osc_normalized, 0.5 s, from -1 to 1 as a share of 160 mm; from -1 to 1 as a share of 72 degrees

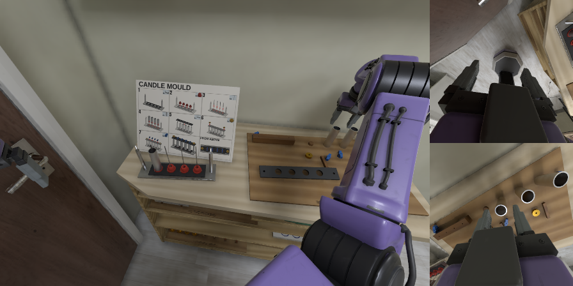R 316 -797 990, 9 -14 -99, -85 -52 0, 50. L 511 185 1106, 0 0 -100, 0 -100 0, 94. Base. Head -34 43. Camera 119 -47 1426, 60 -41 -69, -56 -83 0

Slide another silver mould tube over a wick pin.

[0.005, 0.018, -0.096, 0.000, 0.000, 0.000, -0.06, 0.000, 0.000, 0.000, 0.000, 0.000, 0.000, -1.00, 0.000, 0.000, 0.000, 0.000, 0.000]
